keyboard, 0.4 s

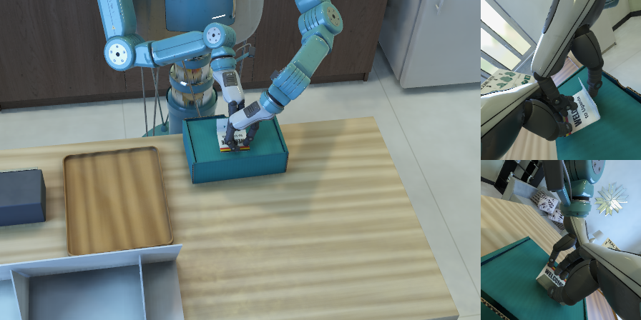R 49 1310 1357, 5 97 -23, 21 -23 -95, 24, tips 15 25 124, 21 64 126, 4 65 126. L 66 1329 1304, -5 100 -2, 94 5 34, 12, tips 15 -33 124, 21 -60 125, 4 -60 125. Base. Camera 2222, 4 73 68, 100 -5 0

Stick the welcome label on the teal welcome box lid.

R> a4 r1 w18 x4 thumb -1 2 0
